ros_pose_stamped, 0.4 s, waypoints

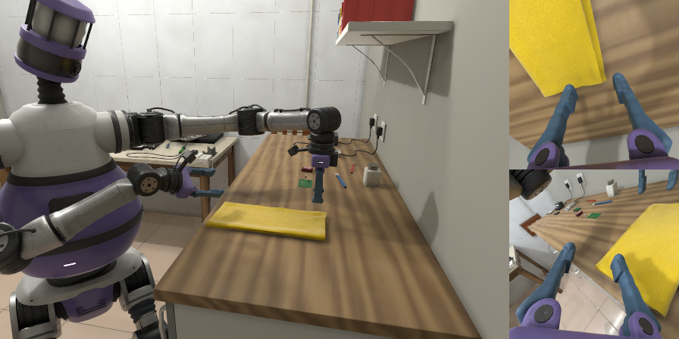R 301 354 996, -9 96 -27, 81 -9 -58, 60. L 492 592 979, 0 0 -100, -69 73 0, 60. Camera 1106 -39 1340, -79 53 -32, 55 83 1
right_pose: {position: {x: 0.3011, y: 0.3540, z: 0.9958}, orientation: {x: -0.697, y: -0.388, z: -0.242, w: 0.553}}
right_gripper: {position: 0.0602}
left_pose: {position: {x: 0.4921, y: 0.5918, z: 0.9786}, orientation: {x: -0.370, y: 0.929, z: 0.000, w: 0.001}}
left_gripper: {position: 0.0596}

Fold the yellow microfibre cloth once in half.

right_pose: {position: {x: 0.3065, y: 0.3016, z: 1.0591}, orientation: {x: -0.698, y: -0.388, z: -0.239, w: 0.552}}
right_gripper: {position: 0.0803}
left_pose: {position: {x: 0.5202, y: 0.5307, z: 1.0428}, orientation: {x: -0.370, y: 0.929, z: -0.003, w: -0.001}}
left_gripper: {position: 0.0799}
